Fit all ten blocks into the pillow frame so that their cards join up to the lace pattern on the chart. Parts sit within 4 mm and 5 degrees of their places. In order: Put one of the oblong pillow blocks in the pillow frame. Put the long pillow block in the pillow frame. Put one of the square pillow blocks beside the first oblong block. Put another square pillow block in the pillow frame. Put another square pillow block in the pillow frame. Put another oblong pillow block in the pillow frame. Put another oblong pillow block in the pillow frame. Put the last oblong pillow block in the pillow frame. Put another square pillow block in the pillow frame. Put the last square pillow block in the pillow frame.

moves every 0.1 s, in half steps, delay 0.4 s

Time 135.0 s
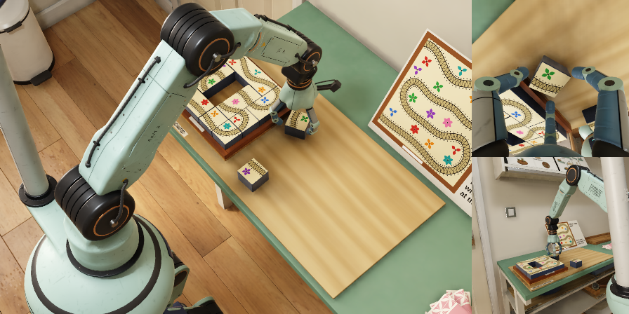C558 R514823478500600500460500409078t500453646i541523646m459524646e465701437

hold
Rt500506500i495497500m505497500
Rt500512500i490494500m510494500
Rt500512500i490494500m510494500
Rt500512500i490494500m510494500
Rt500501499i497499499m503499499
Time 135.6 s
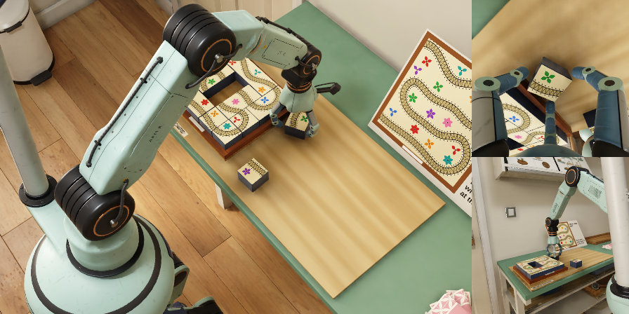C558 R514824478500600500460500409078t500453646i541523646m459524646e466702437

Rt500505498i490495497m510495497
Rt500510496i484491494m516492494
Rt500512497i482491495m517491495
Ri483492495m517492495
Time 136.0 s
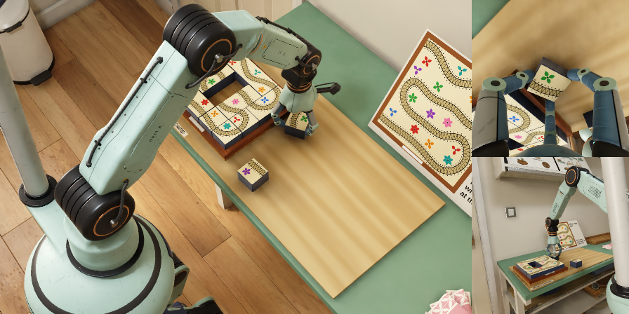C558 R514824478500600500460500409060t500464647i534519647m466519647e466702437

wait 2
R500496500
R500492500t500510497i483493495
R500486500
R500482500
R500474500
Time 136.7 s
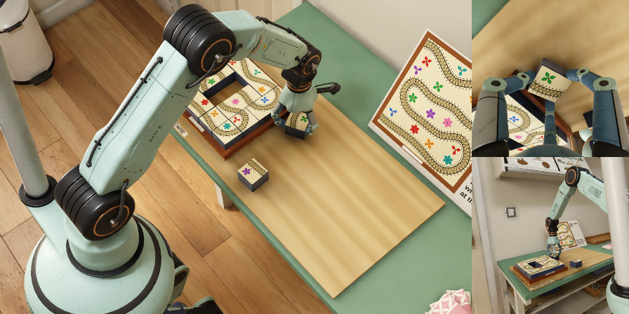C558 R514824478500600500460500409058t500465646i533518646m467518646e466702437

R500470500
R500464500
R500460500
R499456502i482493495m518493495
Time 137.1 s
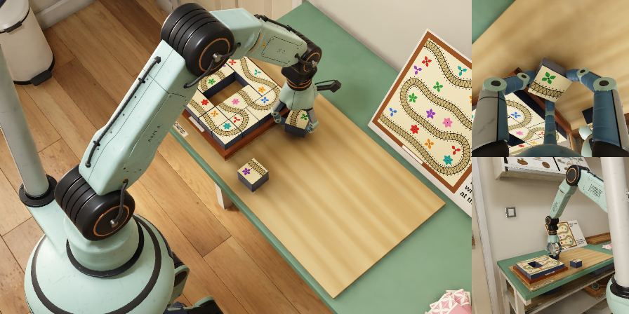C558 R514821478500600500460500409058t500465646i533518646m467518646e464699436

R497456503500496500500
R484464513500486500500
R470478521499478502500
R464488527499472502500
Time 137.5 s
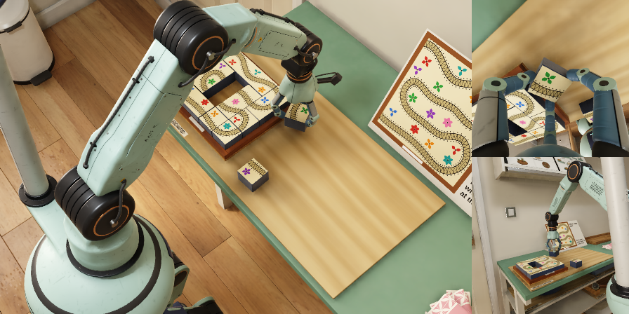C558 R514812478500600500460500409058t500465646i533518646m467518646e461695434

R461496530500470500500
R459500529500470500500
R458500531500470500500
R460500532500470500500
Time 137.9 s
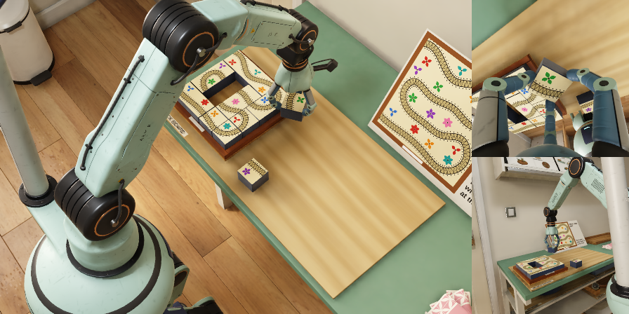C558 R509806482500600500471500404058t500465646i533519646m467519646e457692434

R461500530500470500500i482494495m518494495
R461500530502472501500
R461500530502470501500
R461500530500470500500
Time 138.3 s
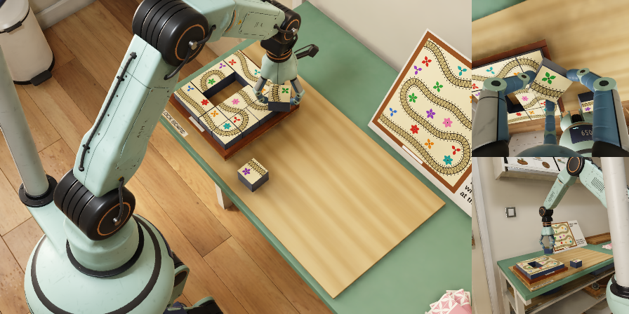C558 R500805488500600500494500400058t500465646i533519646m467519646e453691437

R458500531499470502500
R458500531499470502500
R460500532500470500500
R460500532502470501500
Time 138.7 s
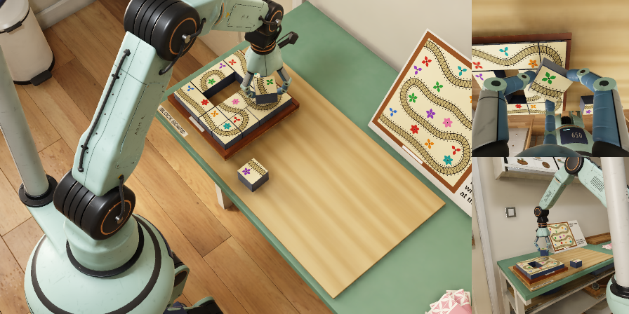C558 R492806494501600500514500401058t500465646i533519646m467519646e450690438

R461500530502470501500
R461500528500472500500
R465504525500474500500
R470512523500478500500t500509498i481494495m519494495
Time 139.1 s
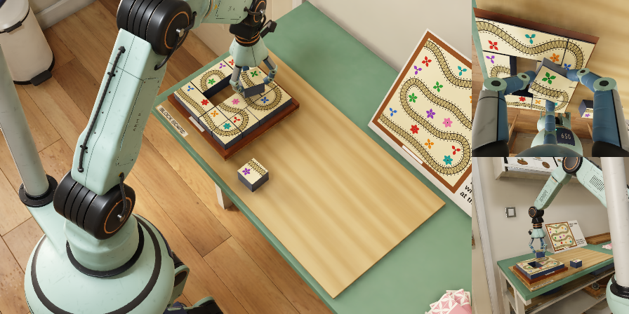C558 R482806502500600500539500408058t500465646i533519646m467519646e446691442

R478518517500484500500
R487520510502490501500
R494520504
R498514499
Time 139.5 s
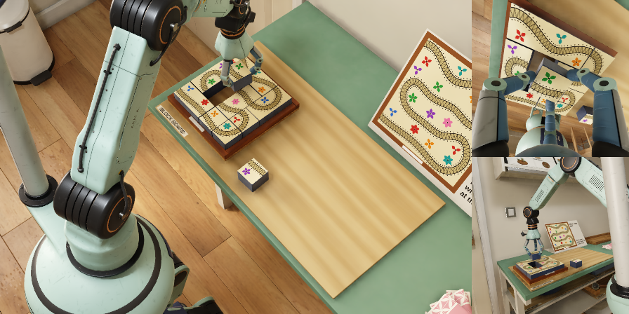C558 R474806507501600500557500418058t500465646i533519646m467519646e443692445

R500510500
R500504500
hold
hold
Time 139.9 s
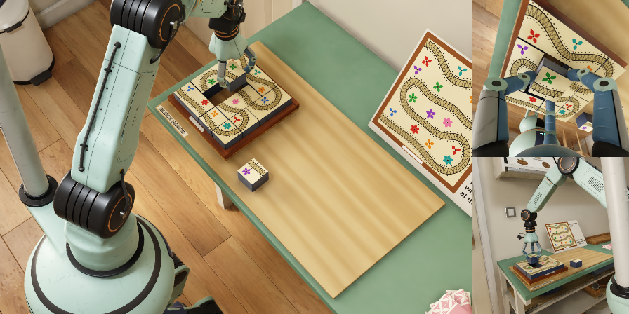C558 R471810509500600501562500422058t500466646i533519646m467519646e443693447

R500502500
R500504500498500499500
R500504500
R500506500
